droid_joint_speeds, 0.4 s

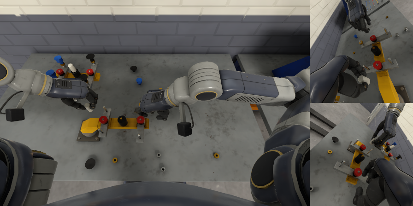R joints 37 77 -85 128 75 -64 11, 291 10 158, 1 2 -100, 18 98 2, 17, tips 17 24 106, 17 69 108, 6 44 72, -10 41 63, -22 40 57. L joints 94 98 -93 120 125 -58 -54, 329 243 171, 1 0 -100, -34 94 -1, 12, tips 15 -33 124, 24 -60 125, 6 -60 125, -10 -43 56, -22 -42 51. Torso joints 610. Base. Head 0 60. Camera 99 0 594, 50 0 -87, 0 -100 0

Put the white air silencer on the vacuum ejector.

[0.17, -0.20, -0.53, 0.47, -0.33, 0.11, -0.14, 0.82, 0.000, 0.000, 0.000, 0.000, 0.000, 0.000, 0.000, 0.000, 0.000, 0.000, 0.001, 0.004, 0.002, -0.002, 0.004, -0.35, 0.22, 0.37, 0.45, -0.12, 0.26, 0.96, 1.00, 0.002, -0.010, -0.003, 0.000, 0.004, -0.003, 0.000, 0.003, -0.001, 0.000, 0.000, 0.000, 0.000, 0.000, 0.000, -0.003, 0.000, 0.000, 0.000, 0.00, 0.00]
